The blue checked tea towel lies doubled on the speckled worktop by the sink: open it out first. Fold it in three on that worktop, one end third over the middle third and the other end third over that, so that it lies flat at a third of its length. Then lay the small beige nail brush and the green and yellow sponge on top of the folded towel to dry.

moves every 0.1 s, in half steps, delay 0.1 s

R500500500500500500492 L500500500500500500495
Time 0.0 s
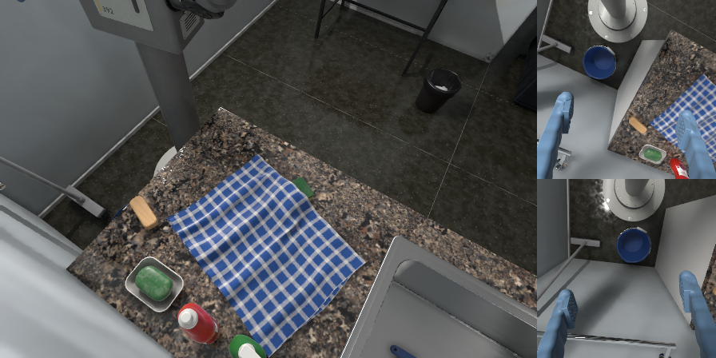C561 R361598415500600500597500474124e291559452 L422584399500600500596500473124e498555391

R516512478498514498500 L526518490498484502500
R541532441494538494483 L568544475496458506491
R567550409490558488500 L607568456496436510500
R584560391488570486482 L631580446496422512487
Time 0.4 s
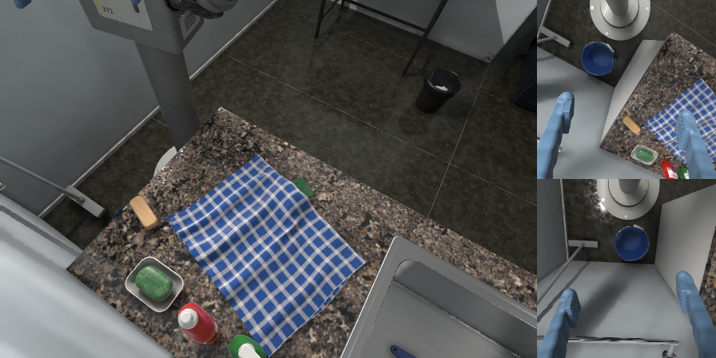C561 R364600410502600498593498464109e292560449 L427588397499600499599501484117e501557391

R588562385488574482500 L637584442498416514500
R590566383490576480491 L639586440498416514496
R592566381490578478500 L641588440500416514500
R590566383492578478491 L639590440500416514495
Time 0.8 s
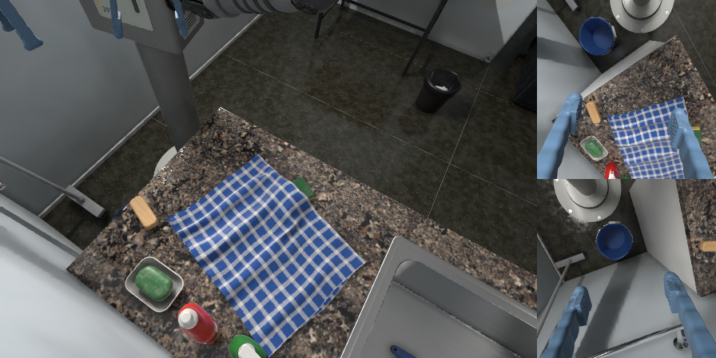C561 R377610392508599491572488431090e299566435 L449601387492600495596509528106e524575395

R588566385492576476500 L637590442502416514500
R588566387494576476491 L639592442502416516496
R588570389494576474500e557576429 L641596442504416516500
R588574391496576472495 L643598442504416518497
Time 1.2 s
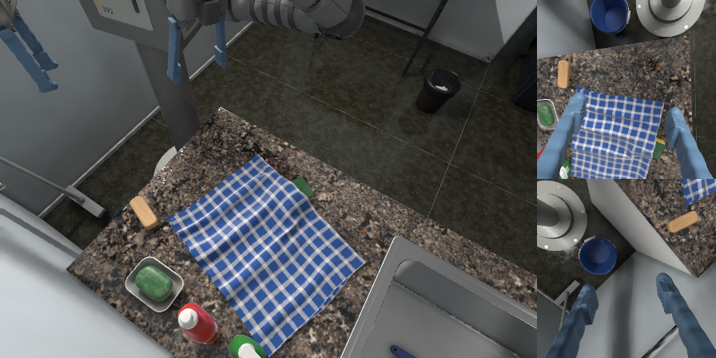C561 R391620374514598483536479409073e308575423 L470615377486599492572516567097e542596407

R586578391496574470500 L641598442506416518500
R586580391498574468500 L639600442508416518500
R586584391498574468500 L637602442508416518500e527592598
R584588391500572466500 L635606444510416520500
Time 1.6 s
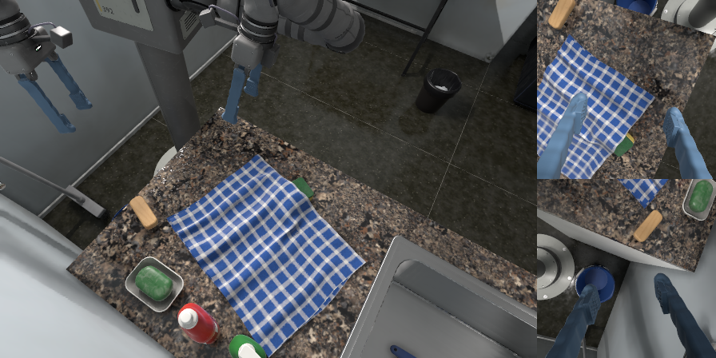C561 R405632357520595476494476403068e318587412 L492630368479597488533518593094e551617422

R581592393499572464500 L635608446510418520500
R577598397501572462500 L635610446512418522500e503570572
R571604403503570462500 L633612448512418524500e497570558
R565612409503570460500 L631614452512418524500e493570544
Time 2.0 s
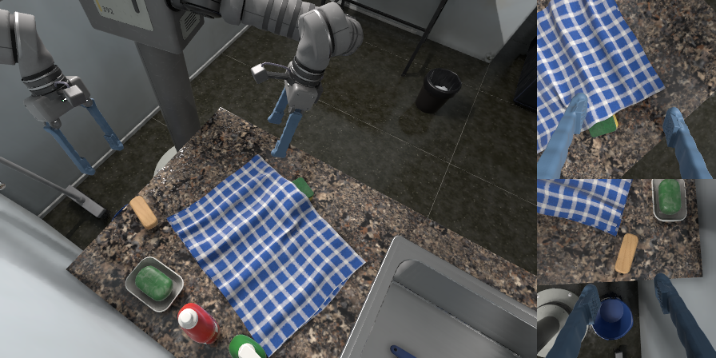C561 R418647340527591468454483413068e329602406 L513647360474595485488512598094e553629436

R555622421503562464500 L623622458512428522500e489566536
R543632437504550470500 L614630464510442518500e486560526
R529614458502534478500 L588612473508460512500e488548518
R518576476 L554574483
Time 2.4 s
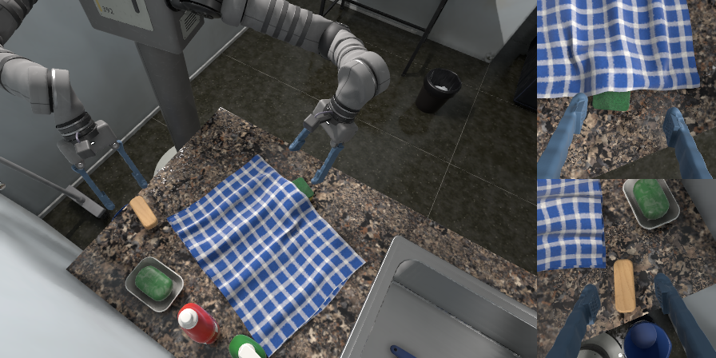C561 R426666328532587462427497432068e338619403 L532666353468593481451501587094e552639442

hold
R500510496498504498500 L508508496
R500504500
hold
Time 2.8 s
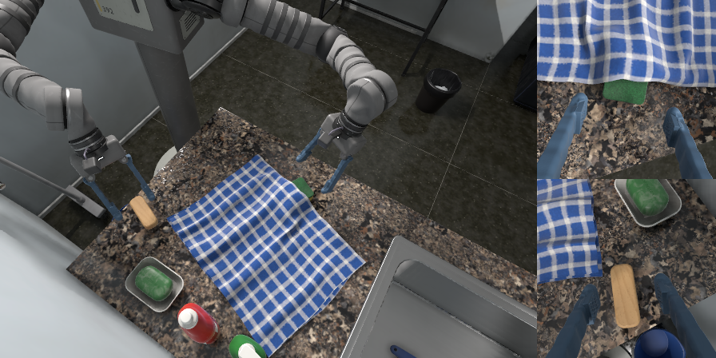C561 R428672326533585459423500437068e340627404 L537673352468593480445499584094e551643443

hold
hold
R504524502 L494528492
R510550504498500498500 L486556486
R512566504 L482572482e488534498
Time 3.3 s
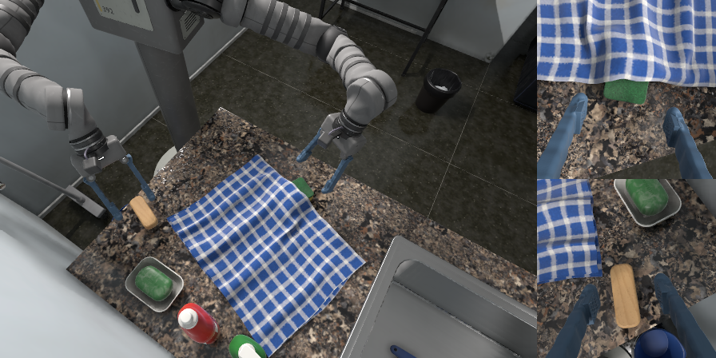C561 R428673326533585459422499437068e340627404 L537673352469593480445500584094e551643443

R510566502 L482568484
R504554502 L484556488
R502542500 L486544490
L490528494
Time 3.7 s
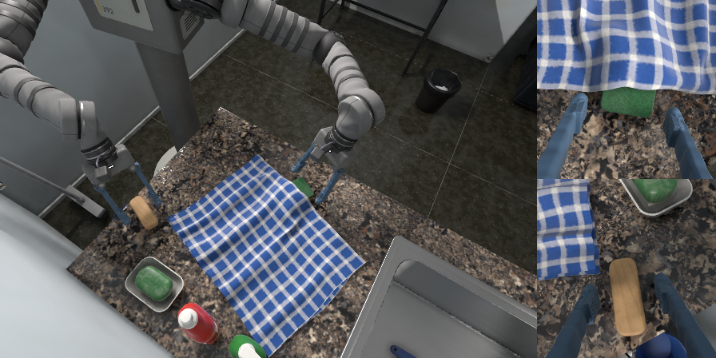C561 R429683326533585459422499437068e341633405 L534684349468593480445499584094e549648443

R500512500
hold
R500502502500500500460 L500500500498500500460
R500500500500500500460
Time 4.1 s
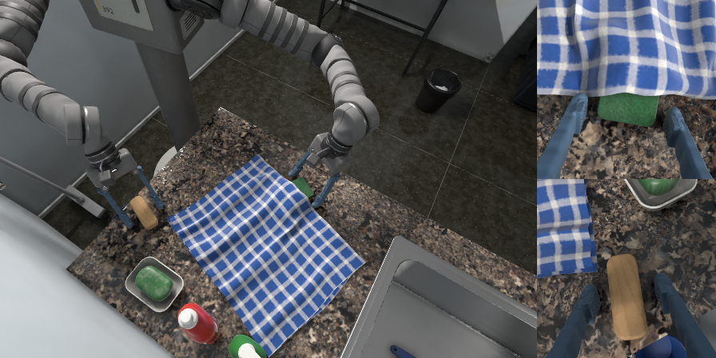C561 R429686326533585458422499437068e341635405 L533687348469593480445500584094e549649443

R500500500500500500460
R500500500
R500500500500500500460
hold
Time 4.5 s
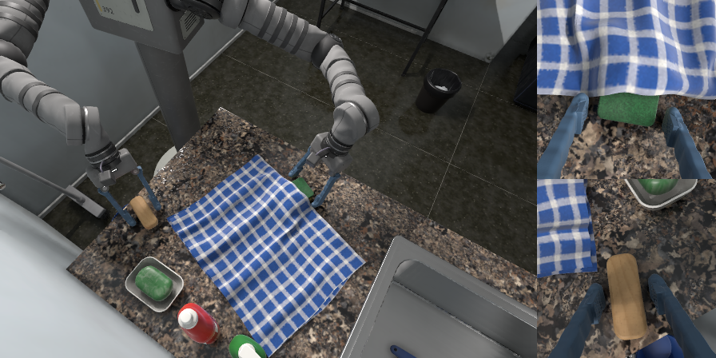C561 R429686326533585458422499437042e341635405 L533687348469593479445500584083e549649443

hold
hold
hold
hold
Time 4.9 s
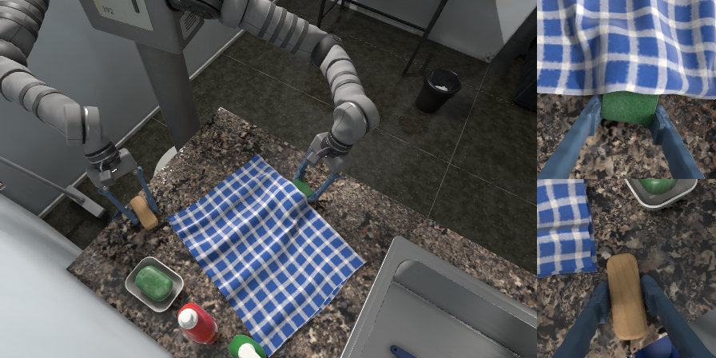C561 R429686326533585458422499437035e341635405 L533687348469593479445500584055e549649443

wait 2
R500482498 L520498514
R496466492 L540496525e502498520
R490454482 L557496537e504498530
R482456474 L563496543e504496534
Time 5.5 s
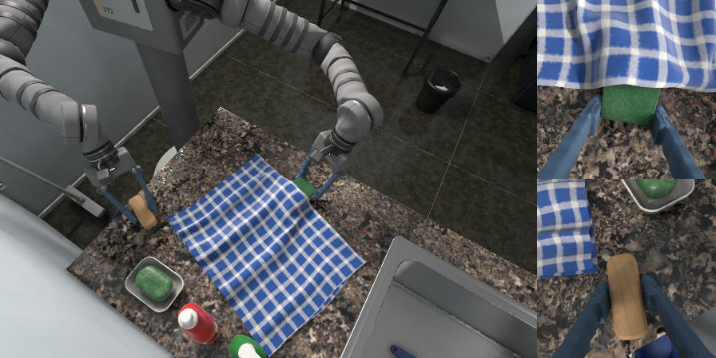C561 R429683326533585458422499437035e341634405 L536687351468593479445500584055e549649444

R475466462 L563496545e504492534
R473476460 L561498545e504490534
R482486468 L544498533e504492524
R490492480
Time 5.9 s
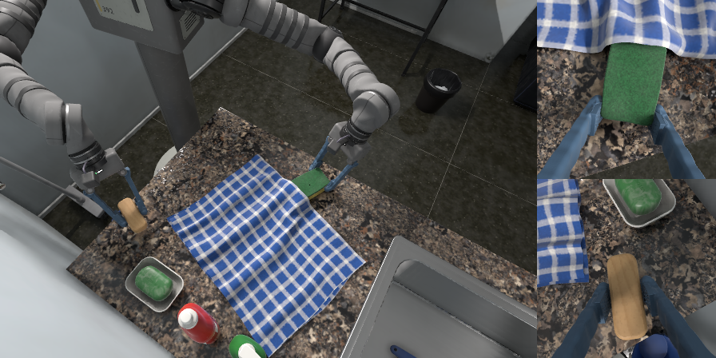C561 R425678321533585459423500437035e341630404 L546687357468592479445500584055e549648450

hold
L504502502
hold
hold
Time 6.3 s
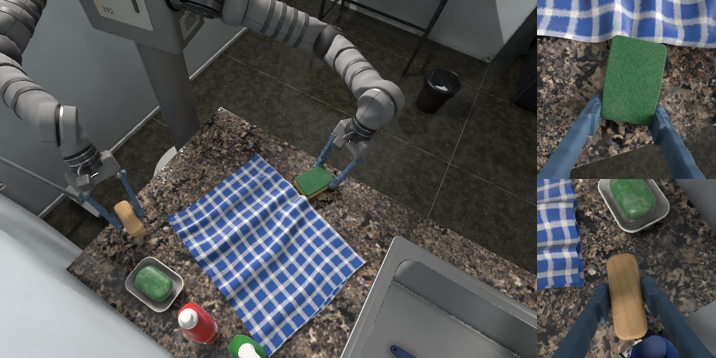C561 R425677319533585458422499437035e342629404 L548686359468593479445500584055e550648452

R486500478 L534484480502490500500
R473500456 L565470459502482500500e509468456
R461502439 L597468439502476500500e511456434
R455506433 L609476430500474500500e509456424
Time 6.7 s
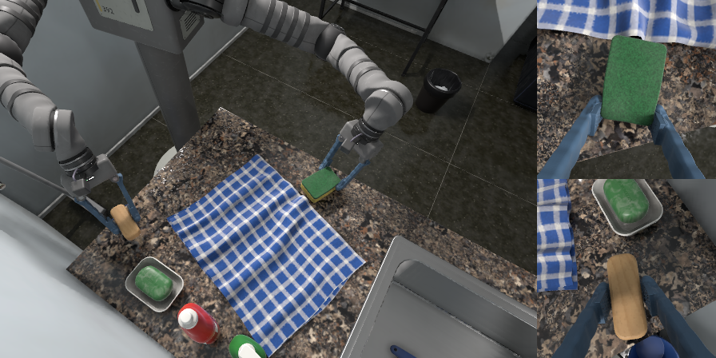C561 R422677315533585459423500437035e343629404 L554684356469593478441499581055e550646449

R455512433 L617490426500472498500e505452418
R455520435 L617500424500472498500e501448412
R463528445 L605510431500478498500
R473534458 L591518443498484498500
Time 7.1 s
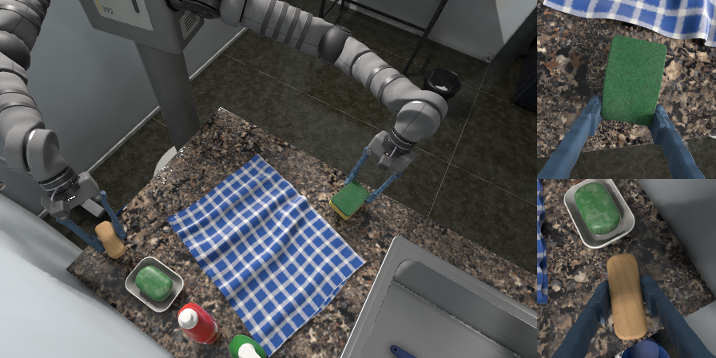C561 R415679305534585459423500437035e348628403 L572682344472593475430498572055e551638436

R484536474 L567526459e493448438
R492534486500500500525 L548530473498496496533e495458458
R496522492 L528524484
hold
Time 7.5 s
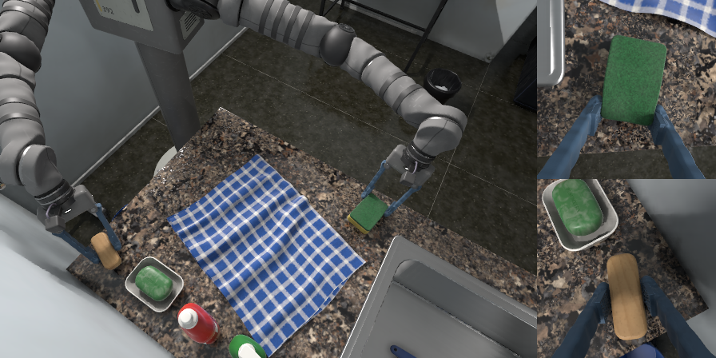C561 R413685301534585459423500437035e354629403 L582686338473593473427499568055e550629424

hold
hold
hold
hold
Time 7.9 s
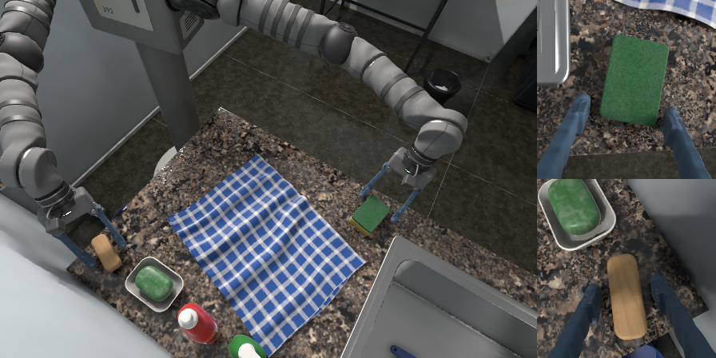C561 R413686300534585459423500437060e356629403 L583687337474593473427500568088e550627423

hold
R500466500 L510466512
R500436500 L514434522500498500496
R508422506498506500500 L484422532504488500500
R520432514496510500500 L443430537510478500500e513534564
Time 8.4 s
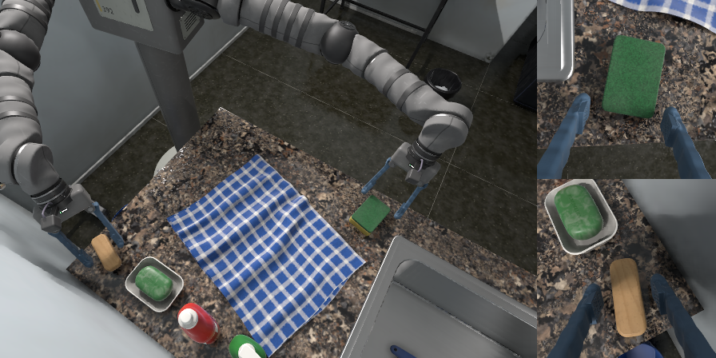C561 R413682300534585459423500437060e355627403 L584684338474593473427500568088e551626424

R536448523494514498503 L399448539516466498485e511554578
R551464535494516498503e474504500 L367460542518460498500e505558574
R563474543492518496496 L343472542520456498487e501552564
R569484547492518496500 L331480540518454498500e501532552
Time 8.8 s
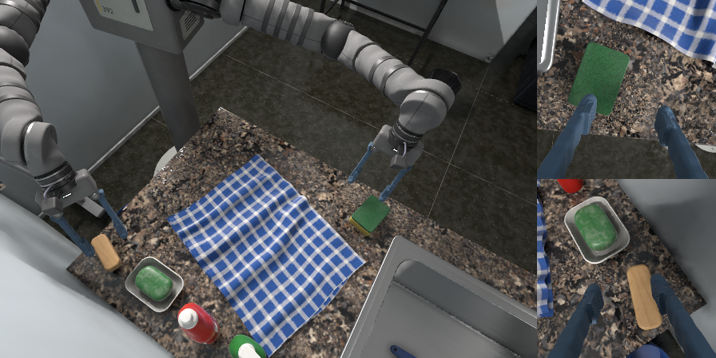C561 R418672304531583454418498443060e350624403 L569674345481595475416497554068e552633435

R571492549492518496491 L325488538518454498488e500518534
R571500549492518494500e506502500 L321494539518454498500e502500520
R571506549492518494500e510496500 L319502539518452498487
R571510547492518494500e514484498 L318508537516452498500e502484482
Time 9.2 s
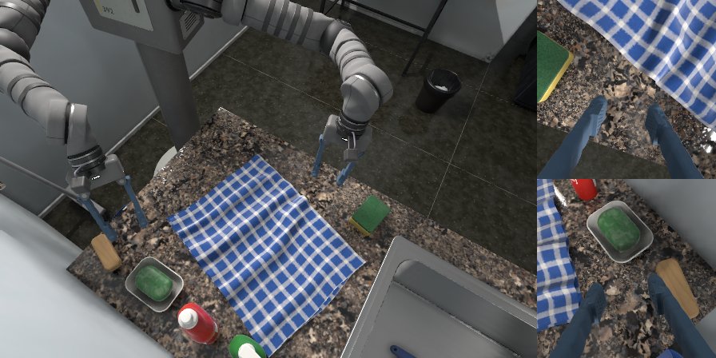C561 R429671311528580447413498451053e349626403 L543671350490597480405496530044e552637442

R569518547492516494497e522484498 L318514535514452498492e501474464
R569528545492516494500e530484500 L320520533514452496500e501454448
R561540539492516494500e532494500 L324536532512456496500e499440434
R552554533494514494500 L332556530510460496500e495428420
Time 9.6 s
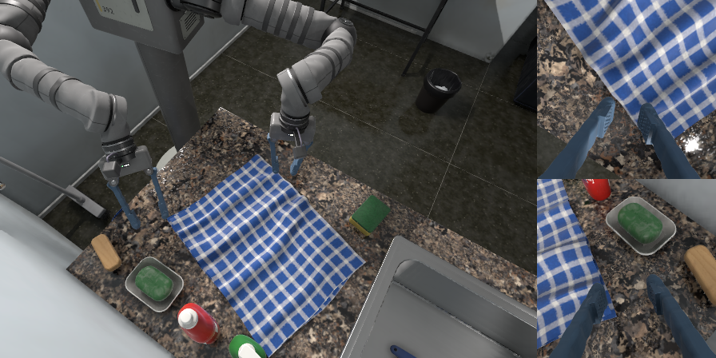C561 R440674318525577441408499460050e352624403 L515673356498599485400498504030e553634438

R538550523494510496500 L364562526508470498500e491436428
R522536516 L410546517
R510518508
R502506502500502500500 L482510504502496504500
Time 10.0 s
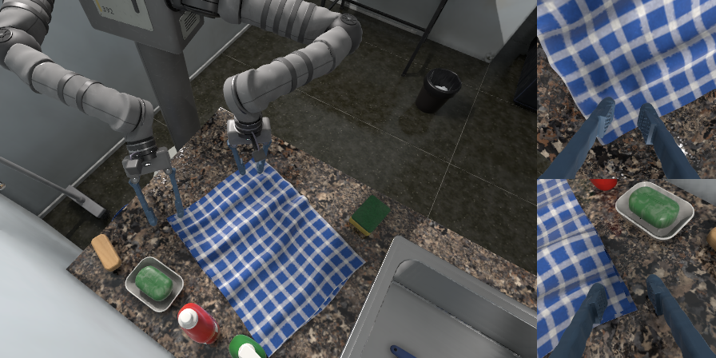C561 R446681322523574437406499465050e357626403 L495681359502599489401501488030e552624426

R500502500
hold
hold
hold
R488506498500508498481e498490498 L502504502
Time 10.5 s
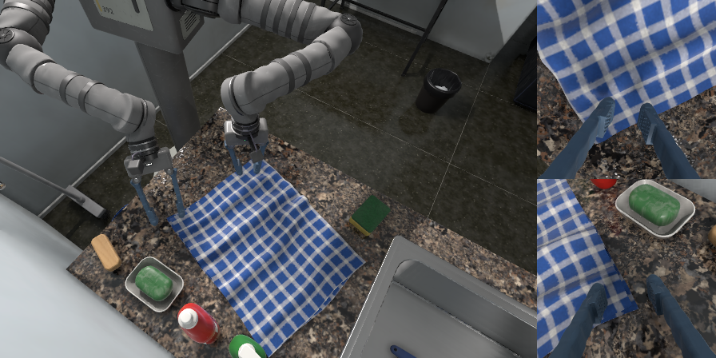C561 R446681322522574437406499466050e358626403 L494682359501599489401500487030e552623425

R478514496500516496462e496484498 L504510502
R466520496500524496500 L506514502
R464522497502526496500 L506516502
R472520496502520498500 L504520500e502496506
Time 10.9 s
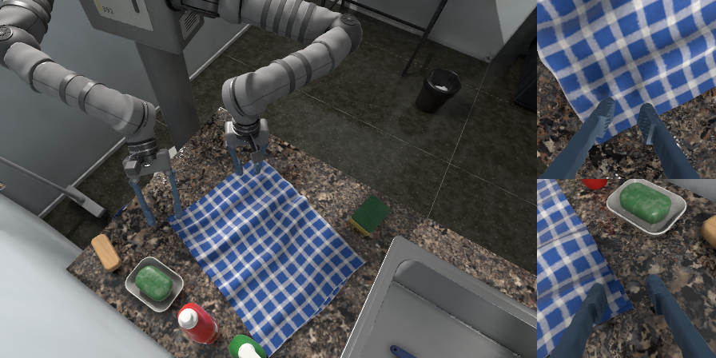C561 R443683322519574436404501472045e357625403 L494683360501599490401500487030e552623426

R484520498 L502522500e502492504
L500518500
R498508500500502500500
hold
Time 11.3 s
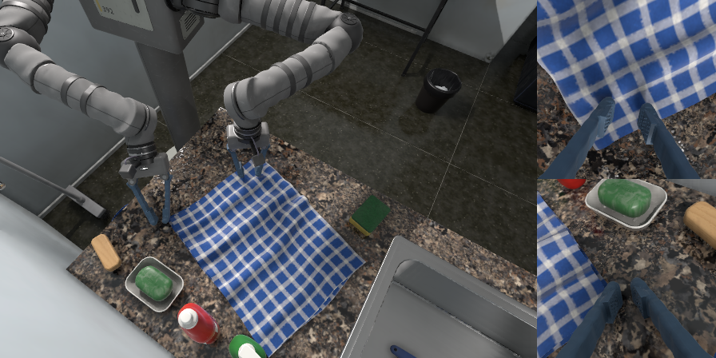C561 R440686321515574435402502480012e357625403 L495686360501599490401500487030e552623426

hold
hold
R528500506
R552502511
R554502513
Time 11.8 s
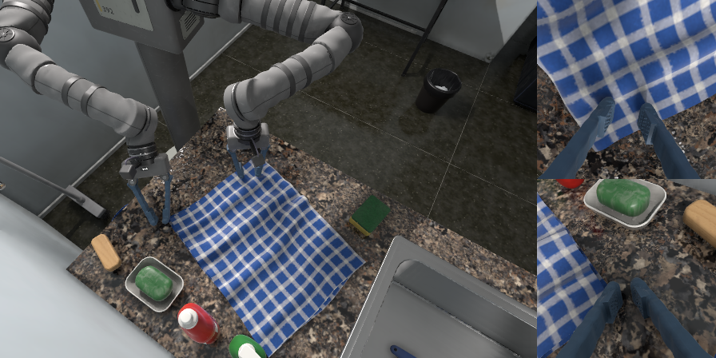C561 R440686321514574435402502481012e357626403 L495686360501599490401500487030e552622426

hold
hold
hold
hold
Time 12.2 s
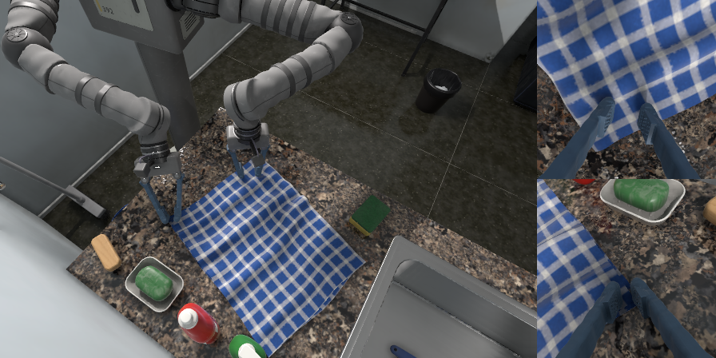C561 R447686323514574435402502481012e364626404 L495686360501599490401500487030e552622426

hold
R502504498 L500506500
R502508498 L500514502
R502512498 L500518502
R500512498500500500509 L500520502
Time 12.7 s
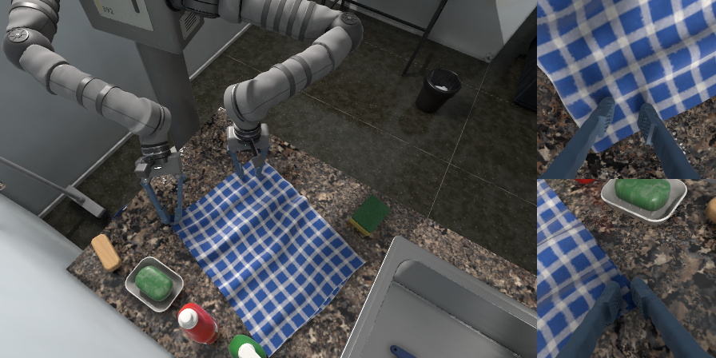C561 R447687323514574435402502481012e364626404 L495687360501599490401500487030e552622427

hold
hold
hold
hold
hold
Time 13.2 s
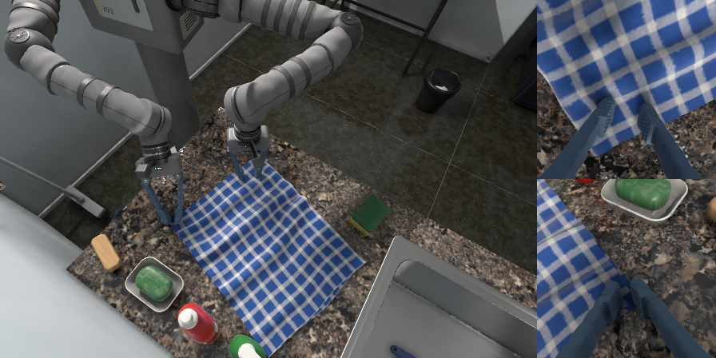C561 R447687323515574435402502480012e364627404 L495689360501599489401499487030e552622427

hold
hold
R502510500500498500511
R504508502500492500500
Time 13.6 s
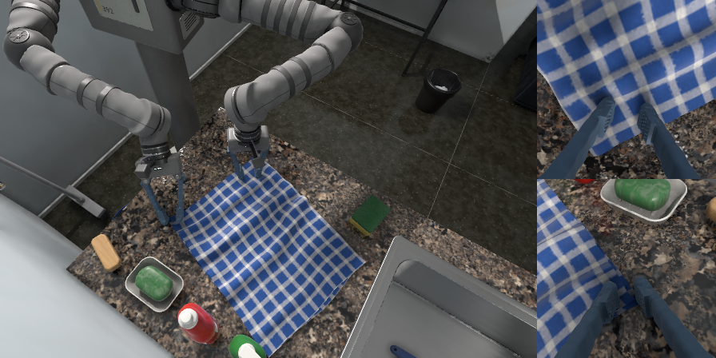C561 R447687323515574435402502480025e364627404 L495689360501599489401499487029e552623427

R508508504500482502510
R510506506500478504500
R512506508500476504510
R514506508500476504500
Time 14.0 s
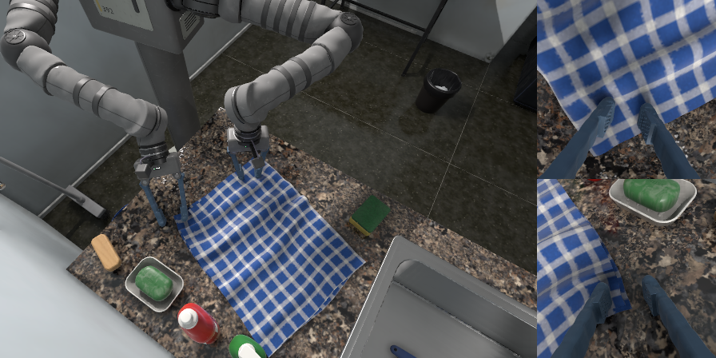C561 R448687323520574436404501472044e362627404 L495689360501599489401499487029e552623427

R514506508500478502510
R514506510500480502500
R512506510500482502500
R512506512500482502500
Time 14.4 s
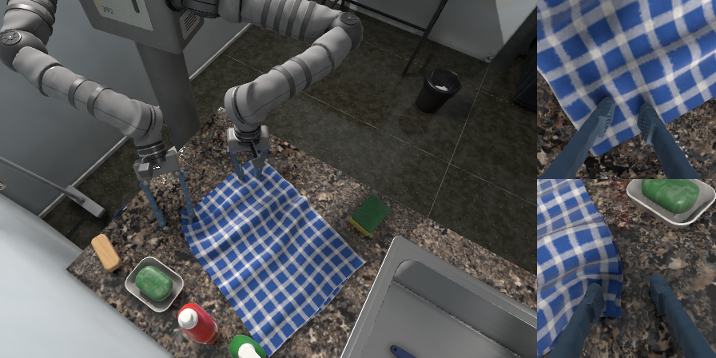C561 R450687324526574438408501462057e360628403 L495689360501599489401499487030e552623427

R510506512500480502500 L496504500
R494506508502480502500 L478504504500494500500
R474506502502480502500 L454504509500490500500
R456506497500482502500 L436504513500486500500
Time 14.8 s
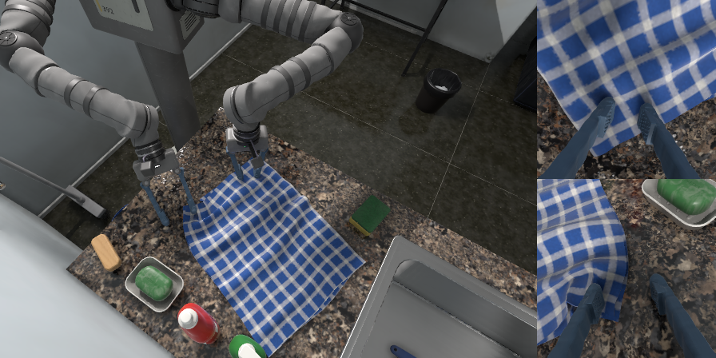C561 R451687326532574441412500452058e357628403 L493689360501599489401499486029e552622426

R446506493500482502500 L426504515500484498500
R444508491500482500500 L426502517500482500500
R442508491500482500500 L424502519500482500500
R444508491500482500500 L424504519502482500500
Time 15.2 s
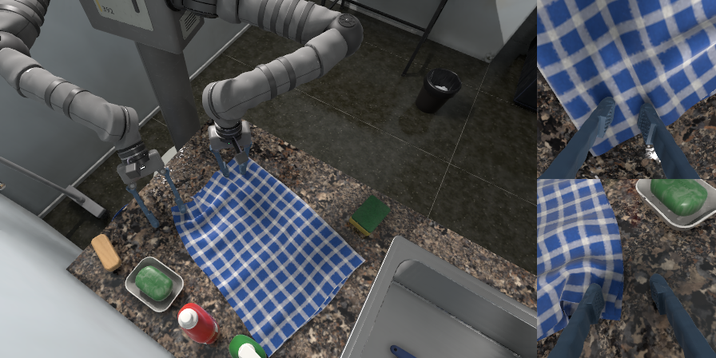C561 R444687325538574444417500444058e348628403 L483689362502599489403500477029e549618418

R444508491500480502500 L422504517502482500500
R446506491500480502500 L420506517502482500500
R444506489500482502500 L420506515500482500500
R444506491500482502500 L420506517500482500500
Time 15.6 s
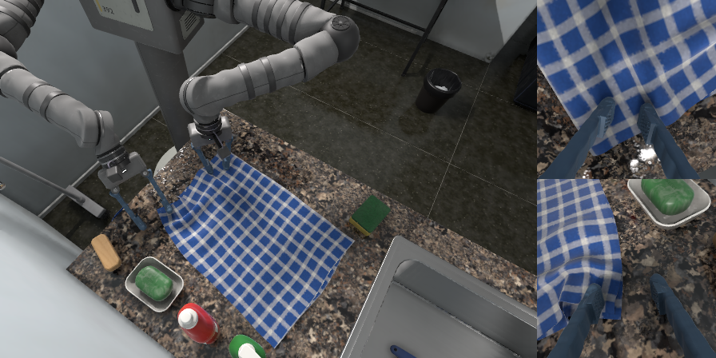C561 R436687324544574449423501436058e339629404 L471689365503599490405500468029e544612407

R446504493500482502500 L424498511500482500500
R460494495502484504500 L456468487496486498500
R476484496504486506500 L493434456492488496500
R492472502504488508500 L531414420490492494500
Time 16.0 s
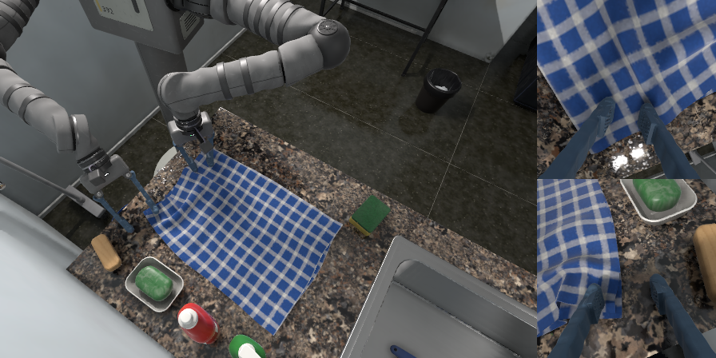C561 R428687323547575453429501429058e332629405 L461687365505599489409500460030e536607396

R502466506504490508503 L555416393488494494505
R506466508504490508500 L566434375488494492500
R510468510506490508496 L574450369486494492514
R512470514506490508500 L574464367486494490500e496484498
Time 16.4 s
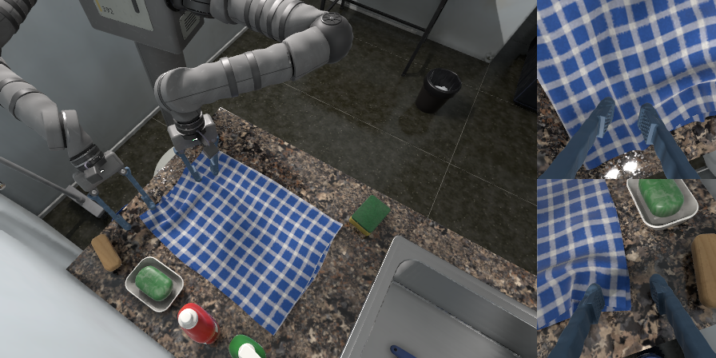C561 R428682324547577458433499425060e332625405 L468675349508598483410500456037e537605397

R514472516506490508491 L574470365484494490509
R516476520506490508500 L576478363484496490500
R520480522506490508497 L578482363484494490508
R522484524506490508500 L580488365484496492500
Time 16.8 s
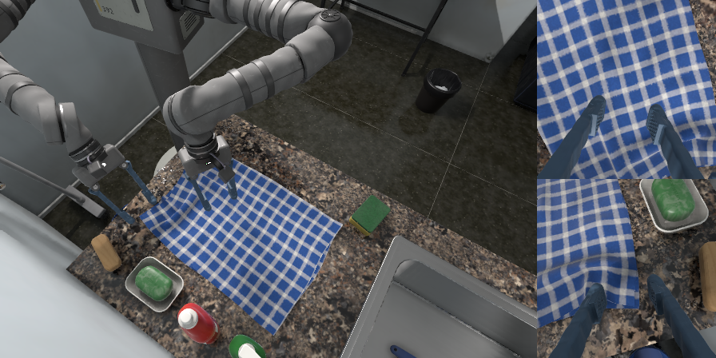C561 R430678326546581463438499422049e335620404 L480670328513596476412501453057e536603396

R524490526506490506500 L580492363484494492509
R522494526506490506500 L578496361482496492500
R524500526506490506500 L576500359484496492500e463492461
R522508524 L576508359486496492500e455494455
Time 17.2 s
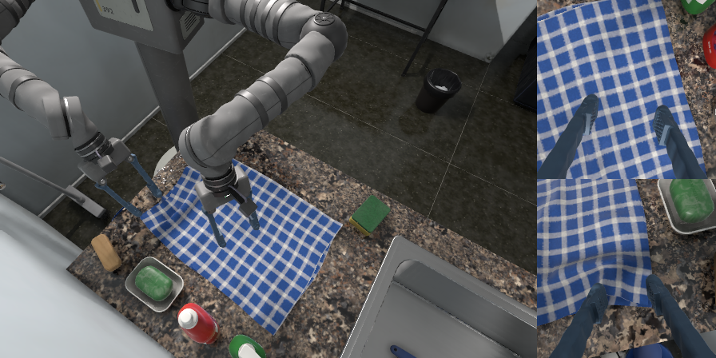C561 R434676330545583468442499419049e338617403 L492669307517594470413500451069e533602392

R518514520502496504503 L572514367e449498451
R512514512502498502503 L553514403492498496500e461502463
R508510508500498500503 L529510444494500498504
R502504502500498500497
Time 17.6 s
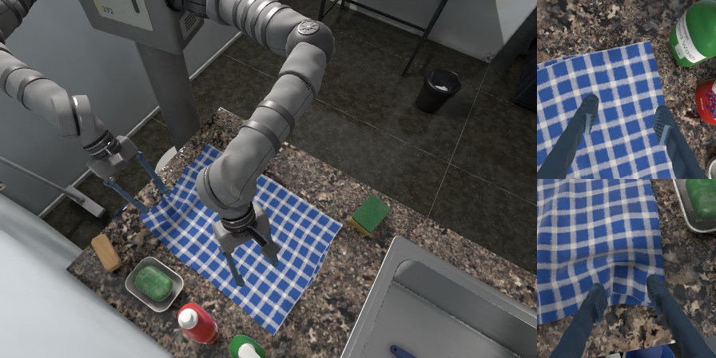C561 R437678333544585470444500417052e341617403 L503671288520592466414500449069e525601385

R500502502
hold
hold
L500500500
